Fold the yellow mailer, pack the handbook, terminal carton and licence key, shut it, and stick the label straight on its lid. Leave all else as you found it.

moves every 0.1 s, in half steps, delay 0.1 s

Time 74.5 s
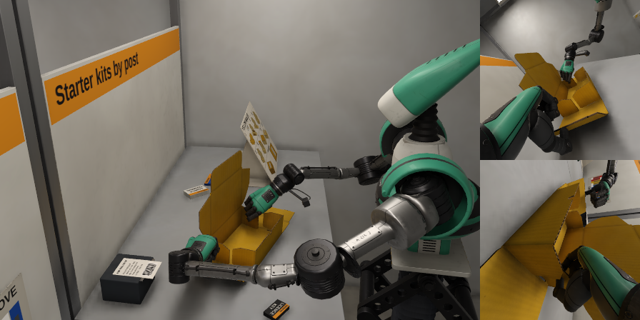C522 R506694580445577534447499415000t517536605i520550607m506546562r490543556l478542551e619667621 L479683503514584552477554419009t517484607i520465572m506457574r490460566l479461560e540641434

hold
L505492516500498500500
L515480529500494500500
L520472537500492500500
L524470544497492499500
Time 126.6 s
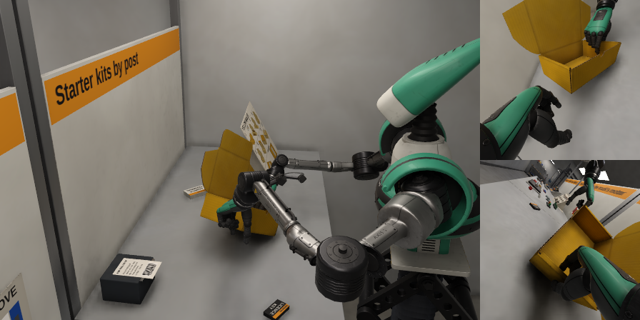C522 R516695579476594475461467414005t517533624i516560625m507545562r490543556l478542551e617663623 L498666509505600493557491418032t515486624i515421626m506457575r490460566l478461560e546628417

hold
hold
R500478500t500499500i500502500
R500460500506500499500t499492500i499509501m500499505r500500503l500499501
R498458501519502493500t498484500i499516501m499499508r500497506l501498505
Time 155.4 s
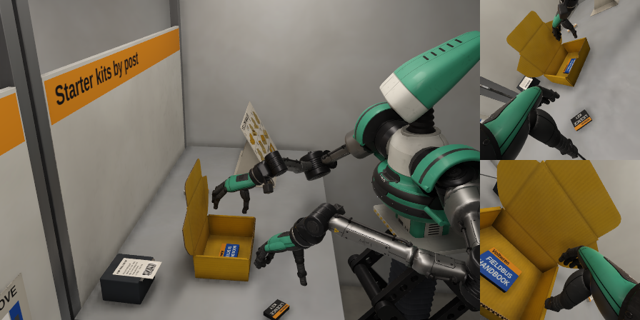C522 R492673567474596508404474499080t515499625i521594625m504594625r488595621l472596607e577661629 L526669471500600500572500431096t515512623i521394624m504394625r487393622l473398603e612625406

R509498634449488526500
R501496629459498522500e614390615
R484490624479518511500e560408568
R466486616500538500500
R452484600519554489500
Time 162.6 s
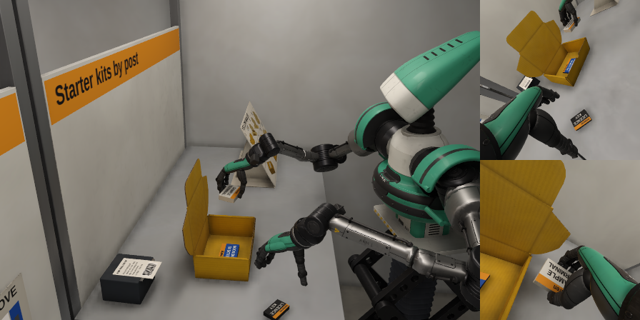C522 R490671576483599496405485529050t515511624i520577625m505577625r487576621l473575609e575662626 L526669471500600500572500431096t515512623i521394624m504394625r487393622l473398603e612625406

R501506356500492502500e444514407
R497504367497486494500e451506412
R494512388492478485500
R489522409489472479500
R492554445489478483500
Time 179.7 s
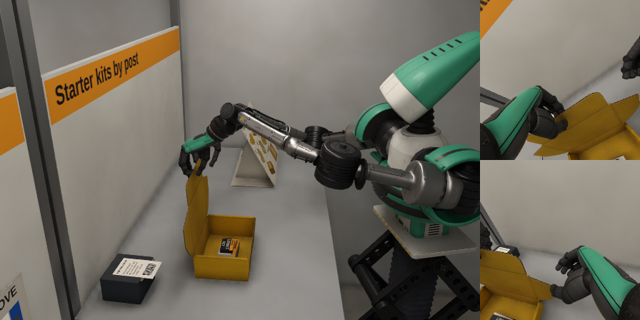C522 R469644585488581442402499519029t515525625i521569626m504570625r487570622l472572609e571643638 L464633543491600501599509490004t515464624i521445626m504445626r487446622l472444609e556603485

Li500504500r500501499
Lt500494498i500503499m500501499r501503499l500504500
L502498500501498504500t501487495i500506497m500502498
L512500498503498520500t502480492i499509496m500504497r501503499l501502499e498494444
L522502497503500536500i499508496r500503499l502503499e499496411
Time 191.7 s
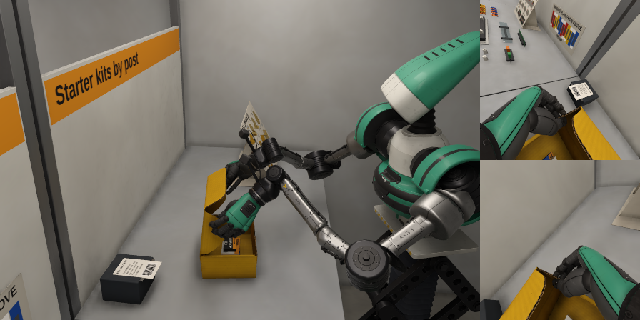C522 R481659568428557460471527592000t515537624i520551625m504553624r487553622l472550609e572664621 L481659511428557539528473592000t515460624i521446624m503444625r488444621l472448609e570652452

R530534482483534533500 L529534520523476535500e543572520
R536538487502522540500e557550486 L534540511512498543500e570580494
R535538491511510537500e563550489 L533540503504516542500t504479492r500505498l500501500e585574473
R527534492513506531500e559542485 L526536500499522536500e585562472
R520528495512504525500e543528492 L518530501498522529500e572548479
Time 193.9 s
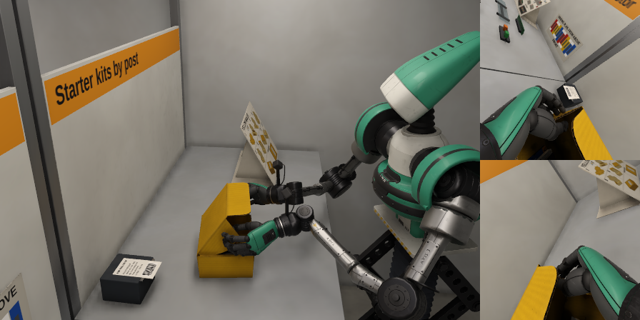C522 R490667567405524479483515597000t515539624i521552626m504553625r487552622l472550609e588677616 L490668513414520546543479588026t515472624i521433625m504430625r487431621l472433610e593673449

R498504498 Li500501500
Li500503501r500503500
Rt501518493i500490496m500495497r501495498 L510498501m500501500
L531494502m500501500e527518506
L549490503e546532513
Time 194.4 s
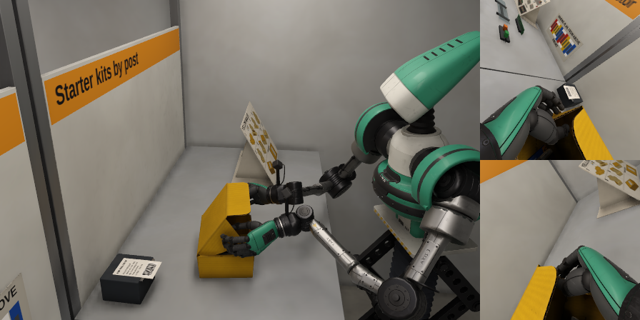C522 R490667567405524479483515597000t515539624i521552626m504553624r487552622l472550609e588677616 L492667513414520546543479588029t515475624i521431625m504431625r487431621l472429610e595675449

L559486504e555536518
Ri498492497 L550488485
L529492447
L511498424
R500504498500500500500 L505500424e544492455
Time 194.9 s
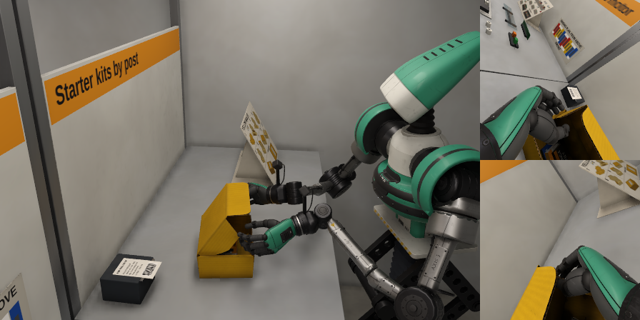C522 R490667567405524479483515597000t515539624i521552626m504553624r487552622l472550609e588677616 L503665507414520546542479588029t515475624i521432625m504432625r487431621l472429610e607678444

L503500449e537498478
L501500476
hold
hold
hold
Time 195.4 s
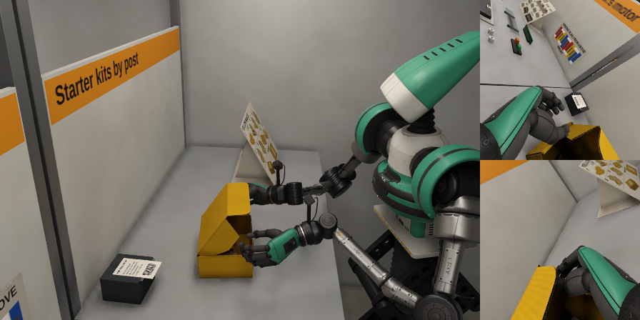C522 R490667567405524479483515597000t515539624i520552626m504553624r487552622l472550609e588677616 L503665498414520546543479588029t515475624i521432625m504432625r487431621l472429610e611677441

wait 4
L498502500
hold
L500500500
hold
L497496496500502498500t500503500i500496500m500496500r500496500l500496500
L481482481491512491500t500509500i500491500m500491500r500491500l500491500
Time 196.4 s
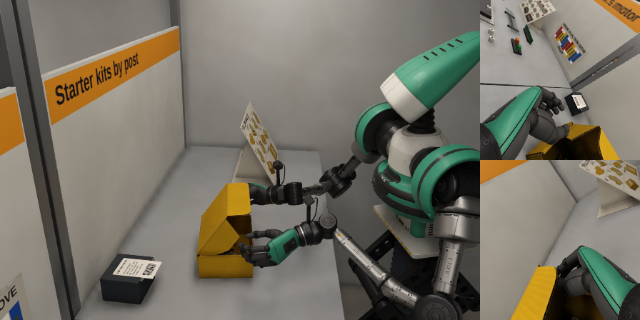C522 R490667567405524479483515597000t515539624i520552626m504553624r487552622l472550609e588677616 L503665498414520546543479588029t515475624i521432625m504432625r487431621l472429610e611677441

L460462461479524483500t500512500i500488500m500488500r500487500l500488500
L441444444468536476500
L435434439461542471500m500495500r500495500e434400423
L434430447459546470500
L437434467459546468500
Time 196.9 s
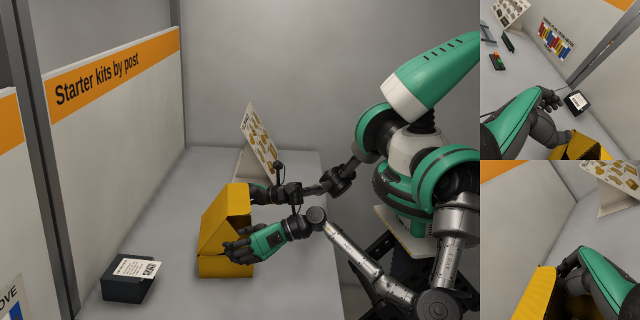C522 R490667567405524479483515597000t515539624i520552626m504553624r487552622l472550609e588677616 L492655488433546559561489578053t514487624i521419625m504419625r487418621l472417610e598659426

L447446500463544469500
L460458532463542471500
L473470567464542473500
Rr501494497 L483478591464542473500
L494488610461544471500
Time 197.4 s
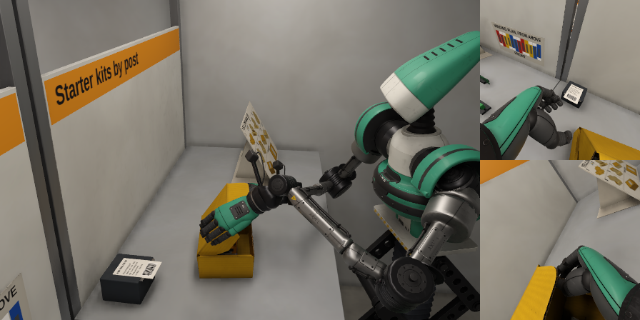C522 R490667567405524480483515597000t515539624i520552626m504553624r487552622l472550609e588677616 L483645494472578557585492553054t514487624i521419625m504419625r487418621l472416610e576643434

L499492615459546470500
L503496619459546470500
L505498620459546470500e434426615
L509500620459546470500
L511502616461544469500
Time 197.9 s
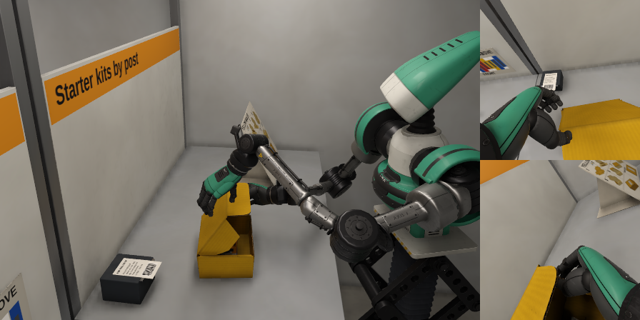C522 R490667567405524480483515597000t515539624i520552626m504553624r487551622l472550609e588677616 L485645522514595528596480520054t514487624i521419625m504419625r487418621l472416610e557626462

L516516599466538475500
L519534574475528483500e495460588
L518542538485516496500e500484526
L514538510495504507500e499500480
L508526499e500508474
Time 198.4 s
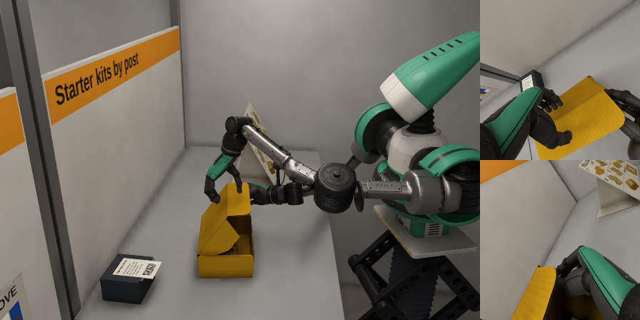C522 R490667567405524479483515597000t515538624i520552626m504552624r487552622l472550609e588677616 L490651541532595500595468502054t514487624i521419625m504419625r487418621l472416610e555618479

L504512497
hold
hold
Lt501500500
hold
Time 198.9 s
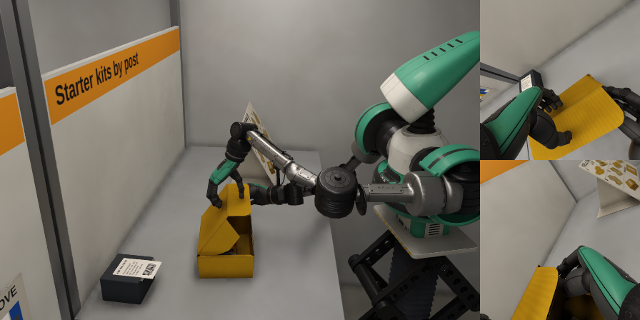C522 R490667567405524479483515597000t515538624i520552626m504552624r487551622l472550609e588677616 L491654540530596500596470502054t515488624i521419625m504419625r487418621l472416610e555618478

Rt500509497i500496499m500497499r501497499
Rt500499500i500499500m500499500r500500501
Ri500501500m500501500r500501500l500501500
Rt500499500i500502500m500502500r500502499l500502500
Rt500499500i500503500m500503500r500503500l500503500 Lt501500501
Rt500498500i500503500m500503500r500503500l500504500
Rt500492499i500512499m500510500r499512500l499511500
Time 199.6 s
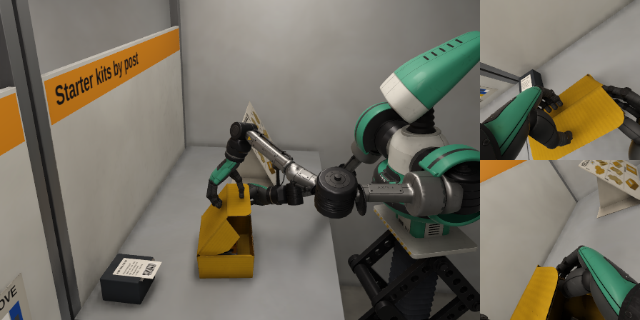C522 R490668567405524479483515597005t515535625i521555626m504556624r487555622l472553609e588677616 L491654540530596500595470502055t515488625i521419625m504419625r487418621l472416610e555618478

Rt500489500i500515500m500513501r499517499l500518500
Rt500491500i500511500r500516499
Rm500505501r502508499
Rt500499500r502500500 Lt500500499
Rr501497501
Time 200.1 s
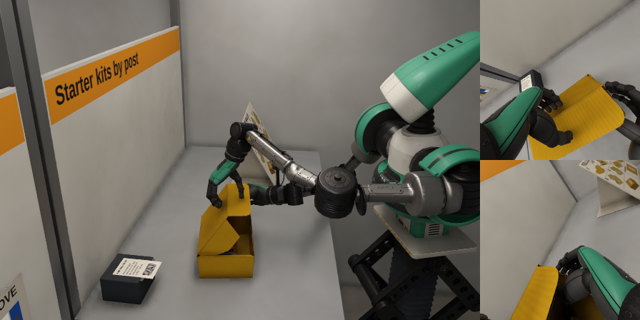C522 R490668567405524479482515597028t515525624i521568626m504568625r488572621l472571609e588677616 L491654540530596500595470502054t516488625i521419625m504419625r487418621l472416610e555618478

Rr500497501
hold
R512498498e510506497 Lt499499500
R532494499e529516494
R550488499e540518496
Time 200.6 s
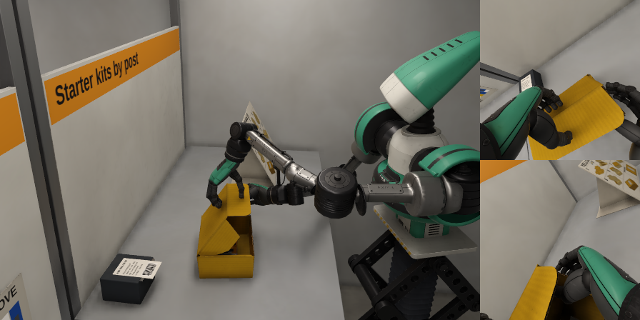C522 R492667567405524479483515597028t515525624i521568626m504568625r488569622l472571609e591678615 L490654540530595500595470502055t515488624i521419625m504419625r487418621l472416610e555618478

R558486498
R547488517
R526494555
R509498575 Lt500500501
R503500574e544482550
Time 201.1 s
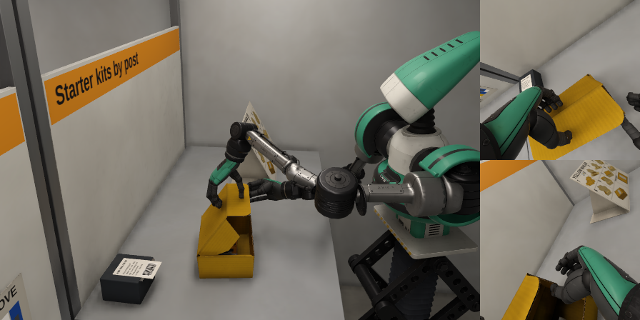C522 R502665575405524479482515597028t515525624i521568626m504568625r488569622l472571609e600677623 L491654540530596501595470502054t515487624i521419625m504419625r487418621l472416610e555618478

R502500552e538492527
R502498526e522498509
Lt501500500
L500500500
hold
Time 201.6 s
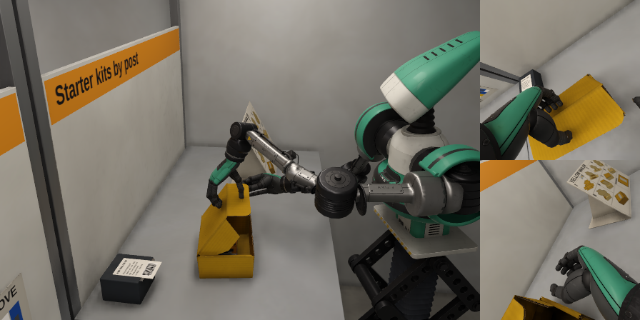C522 R502665582405524479482515597028t515525624i521568626m504568625r488569622l472571609e605676627 L491654540530596501595470502054t515487625i521419625m504419625r487418621l472416610e555618478

R497500505502498500500t500498500i500502500m500502500r500502500l500502500
R480496531510482499500t500492500i500508500m500508500r500507500l500508500e512472543 Lt500500499
R460490558520466497500t500487500i500513500m500513500r500512500l500513500e527446577
R440482575530450496500t500483500i500516500m500517500r500513500l500516500e523406604
R429478571535440493500t500486500i500513500m500514500r500514500l501510500e502372611
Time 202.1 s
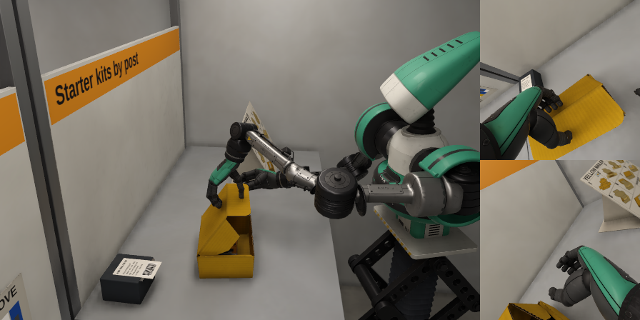C522 R495664591412530464463504593053t515513625i521581626m504581626r488580622l472585610e609667640 L491653540530596500596470502054t515487624i521419625m504419625r487418621l472416610e555618478

R426476545539438488500e472356597 Lt501501500
R427478513538440484500l500503499e445366567
R433480485536444481500e434398534
R443490472535448477500e434438507
R460502463535448475500
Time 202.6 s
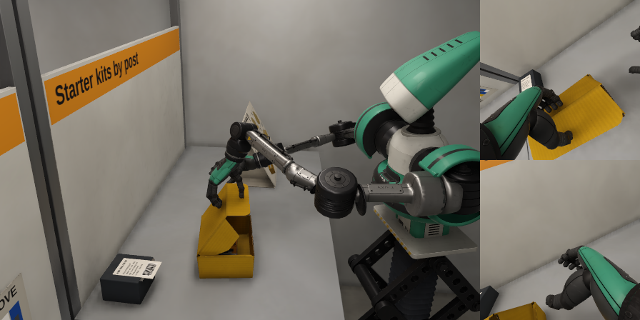C522 R479662592444556440422488561069t515505625i521589626m504589626r488590622l472592608e596640653 L490654540530596500595470502055t516488624i521419625m504419625r487418621l472416610e555618478

R478518463536446472500
R507540467536444471500 Lt499500500
R528556468536444469500 Lt499500501
R538562458530448471500
R536558444523458476500
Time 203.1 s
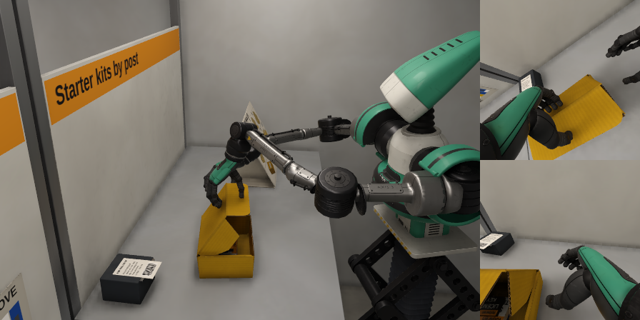C522 R483673583490583445401498516069t515505625i521589626m504589626r488590622l472592608e585637650 L491654540530596500596470502055t515488625i521419625m504419625r487418621l472416610e555618478

R525544438514476488500 Lt499500500
R511530440507490495500
R504524459
R499524480
R499518496
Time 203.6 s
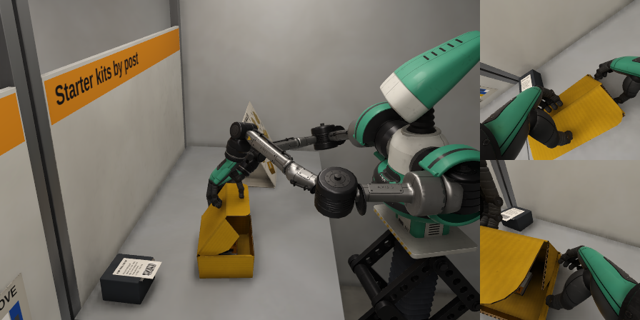C522 R486682571501587450400504505069t515505625i521589626m504589626r488590622l472592608e580643645 L491654540530596500595470502055t515488625i521419625m504419625r487418621l472416610e555618478

hold
hold
hold
Ri501501499 L504506499499500510500t500500499
Rt499501500 L510510499499500520500
Rt498501500 L516516498500500530500
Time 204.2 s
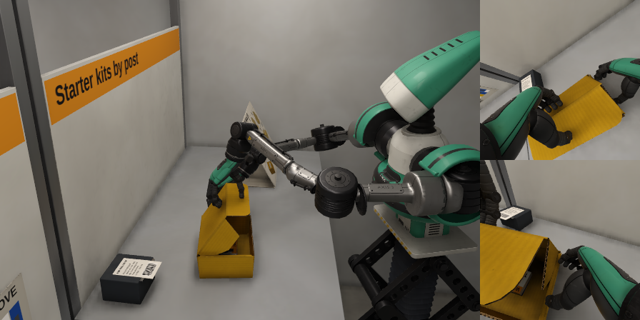C522 R486683572501587450400504505070t516504624i521589625m504589626r488590622l472592608e580643645 L491654541525597500597475502055t515488624i521419625m504418625r487418621l472416610e555620474

L518520497499500536500t500499500
L518532497498500543500
Ri499499501 L518542497499500547500
L516550500498500545500
L510552501500500540500e510528470
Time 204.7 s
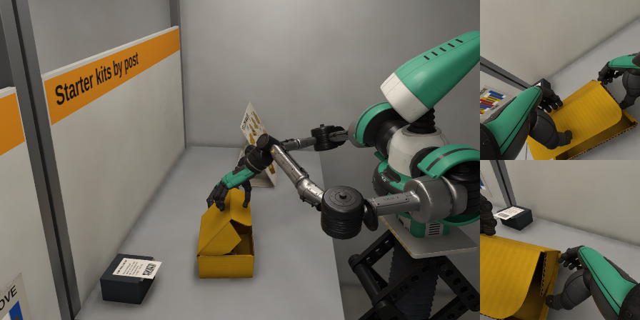C522 R486683572501587450400504505070t516504624i521590625m504589626r488590622l472592608e580643645 L494661540491600500600509503054t515488624i521419625m504418625r487418621l472416610e558627462

Rt498500500 L506548499499500533500t499500501
L504546497498500529500
L508542499498500529500t500498501
L512544498499500533500
Ri500499499 L516542500499500535500t501496500
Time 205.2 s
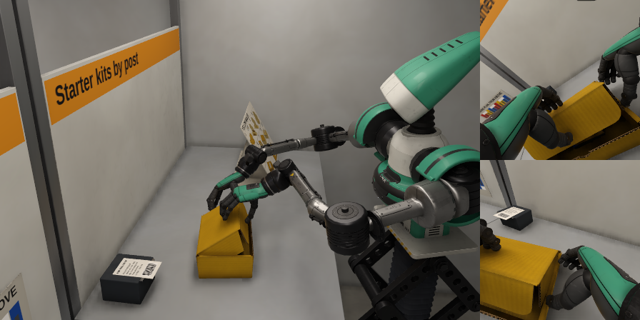C522 R486683571500587450400503505070t514504624i521590626m504589626r488590622l472592608e580644645 L496671540464593499593536503057t514490625i521419625m504418625r487418621l472416610e560634458

Rt501500500 L516536500499500533500t501494500i500503500m500501500r500505500l500503500
L512524500499500522500t501493499i500504500m500502500r500506500l500505500
Li500505500m500503500l500505500
Rt501500500 Li500505500m500504500r500501500
Ri500501501 Lt501493500i500506500l500502500
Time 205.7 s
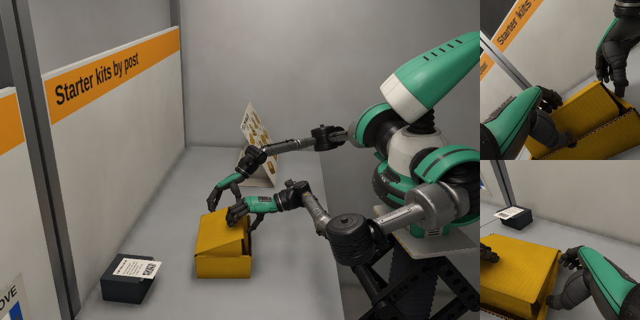C522 R486683572501587450400504505070t514504624i521588625m504589626r488590622l472592608e580644645 L498677540447585498585553502055t514489624i521419625m504419625r487422622l472422610e561638458

Ll500502500
Rt501500500 L500502498501502490500i500505500
L501504494502504473500t501495500i500504500e498484488
L501502492502504455500t500497500i500503500
Ri500502500 L499502492500502443500t500499500m500502500
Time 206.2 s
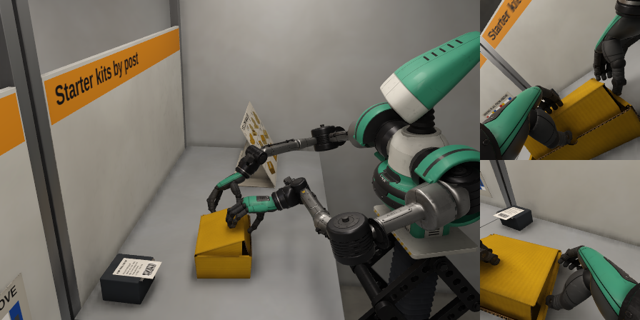C522 R486683571500587450400503505070t515504624i521589626m504589626r488590622l472592608e580644645 L499677540461592500592539501051t515486624i521421626m504419626r487422621l472424610e561636456

L501504496501500439500i500501500
L506506499502500443500t500502500i500497500m500499500r500496500l500493500
Rt499500500 L510512501502500457500
L512518500e497496508
Ri500502499 L512522500499500496500e502502500
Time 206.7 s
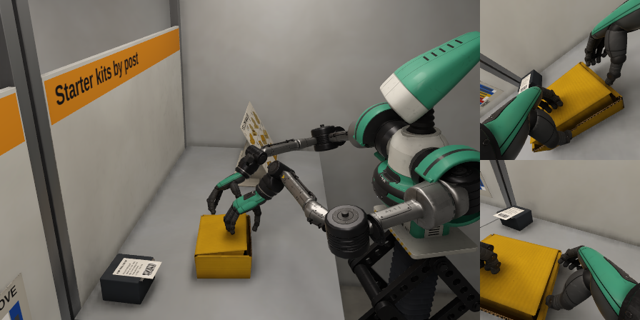C522 R486683571500587450400503505070t515504624i521589626m504589626r488590622l472592608e580644645 L502680539500600500600500501055t515487624i521419626m504416626r487419621l472417610e559634459

L508518499499500504500m500503500
L506516499501500508500
L504514499501500510500m500503499
Ri500499501 L504514499501500518500i500501499
L508510499498500531500
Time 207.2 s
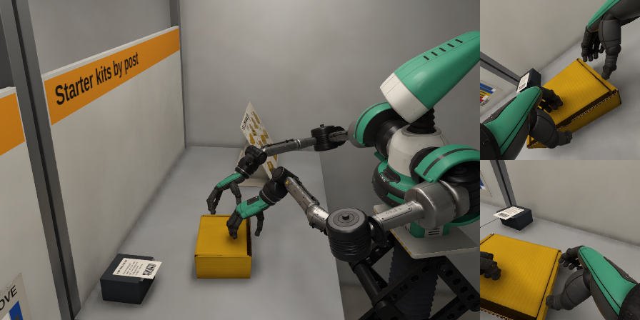C522 R486683571501587450400504505071t515504624i521590625m504589626r488590622l472592608e580643645 L503683539491600500600509500054t515487624i521418625m504420625r487418621l472417610e560636458

L508512499498500541500m500500501
Ri500499500 L506516499499500547500m500499501
L500516502500500540500e506516497
L492512501501500524500i500500501
Rt501500500i500498500 L486506502501500510500
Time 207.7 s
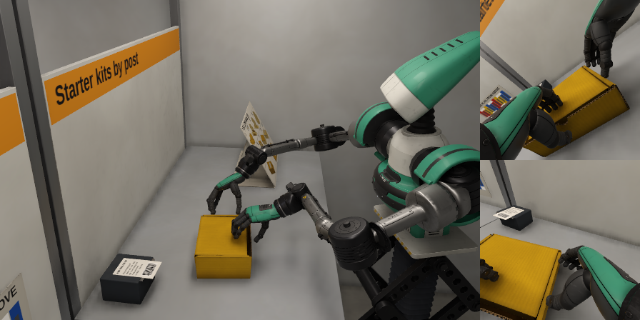C522 R486683571500587450400503505070t515504624i521590625m504589626r488590622l472592608e580644645 L503686539460592499592540501054t515487624i521419625m504420625r487418621l472417610e562639456

Lm500499500
L496504501m500498501
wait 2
Lt500495500i500505500m500504501r500505500l500504500
Ll500508500
Li500505500m500505500r500505500l500503500
